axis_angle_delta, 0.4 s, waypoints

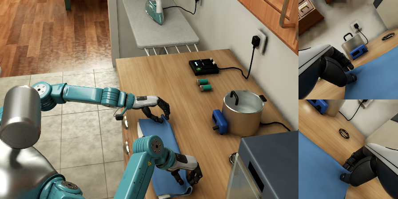R 439 -529 946, 8 -8 -99, 70 -70 11, 13, tips 15 33 124, 21 61 125, 4 61 125. L 663 -302 945, 27 -56 -79, -58 55 -59, 13, tips 15 -33 124, 21 -61 125, 4 -61 125. Camera -229 -841 1806, 66 45 -59, 56 -83 0

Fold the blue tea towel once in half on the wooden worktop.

right position: 0.0 0.0 0.6; rotation: 0.58 0.54 0.62 0.6; gripper: 2.6; thumb: 0.0 -0.7 0.0; index: 0.0 0.7 0.0; middle: 0.0 0.7 0.0
left position: 0.0 0.0 0.6; gripper: 2.5; thumb: 0.0 0.7 0.0; index: 0.0 -0.7 0.0; middle: 0.0 -0.7 0.0
